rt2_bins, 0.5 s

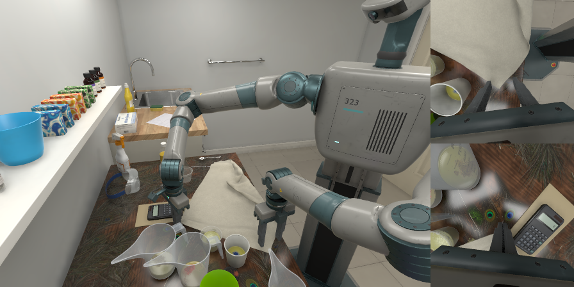R 422 -516 819, -1 -2 -100, -29 -96 2, 2. L 302 -183 838, 0 0 -100, -82 57 0, 62. Camera 862 -38 1508, -73 -50 -46, -56 83 0

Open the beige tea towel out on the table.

0 128 128 128 128 128 128 245 133 128 110 128 128 128 132
